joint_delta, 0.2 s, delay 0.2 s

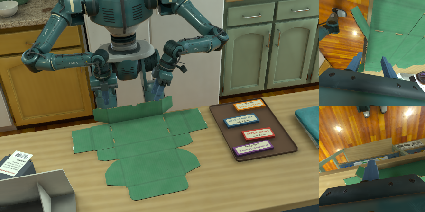R joints 56 37 -71 114 63 -98 69, 391 -127 928, 4 0 -100, -1 100 0, 0. L joints 54 36 -57 105 72 -82 -33, 464 79 978, 10 -40 -91, 99 1 11, 55. Torso joints 464. Base. Camera 1850 -115 1938, -80 12 -59, 18 98 -4

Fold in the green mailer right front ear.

R478522495469495533457500 L416495493491478599471500 B500500500
